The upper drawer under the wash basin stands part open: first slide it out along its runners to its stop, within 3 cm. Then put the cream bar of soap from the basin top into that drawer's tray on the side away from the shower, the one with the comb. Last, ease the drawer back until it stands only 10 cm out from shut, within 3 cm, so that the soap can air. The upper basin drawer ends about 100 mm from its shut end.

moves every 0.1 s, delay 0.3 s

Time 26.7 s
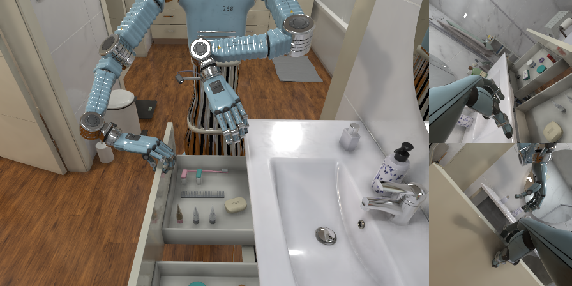C540 R459662410520596479598480500021t516570628i525607627m506608627r489610623l473613606e419594481 L514622416524597507470500596069t517453628i525368627m507368627r488367623l472365606e566568458

L506484510e502476498
Ri498490498r500496499l499499500 L503492505e500486499
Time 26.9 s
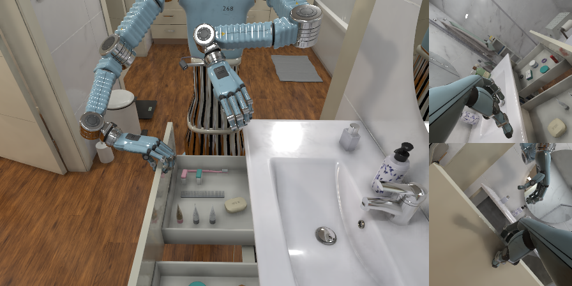C540 R459662410520596479598480500021t516570628i525607627m506608627r489610623l473613606e419594481 L516615421524597507471501596069t517453628i525368627m507368627r488367623l472365606e569560457

hold
L500499500
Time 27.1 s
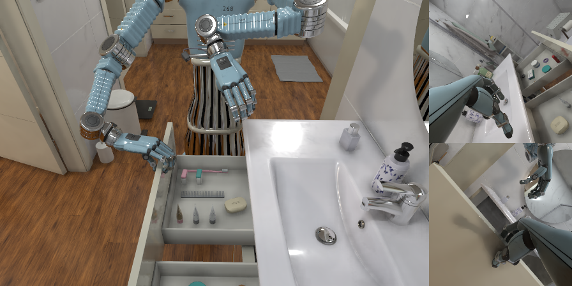C540 R459662410520596479598480499021t516570628i525607627m506608627r489610623l473613606e419594481 L518612423525597507470500595069t517453628i525368627m507368627r488367623l472365606e570555457

hold
hold
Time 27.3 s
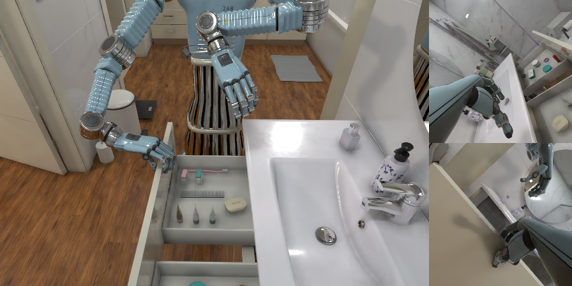C540 R459662410520596479598480500021t516570628i525607627m506608627r489610623l472613606e419594481 L518611423525597508470500595069t517453628i525368627m507368627r488367623l472365606e570554456

hold
R505500500
